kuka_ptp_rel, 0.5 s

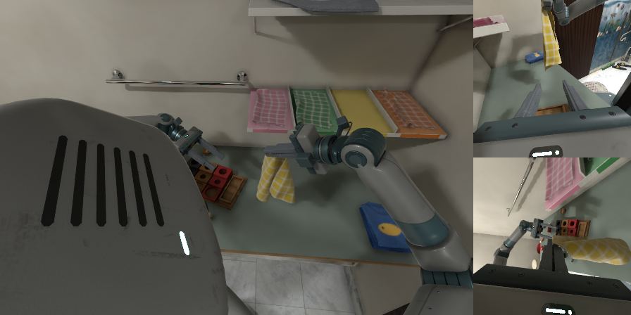R joints 65 23 -49 121 82 -69 80, 515 101 387, 8 84 -53, 16 -53 -83, 2. L joints 61 80 -80 104 153 -54 -94, 505 318 222, 12 -91 -40, -99 -14 1, 56. Torso joints 721. Base. Camera 83 -110 834, 56 44 -71, 59 -80 -3

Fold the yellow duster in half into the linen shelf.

R: PTP_REL {A1 0.28, A2 -0.76, A3 0.39, A4 -4.33, A5 6.70, A6 -0.93, A7 -8.93}
R: GRIP(3.0)
L: PTP_REL {A1 1.22, A2 -8.68, A3 1.11, A4 -8.20, A5 -0.51, A6 -9.38, A7 -1.51}
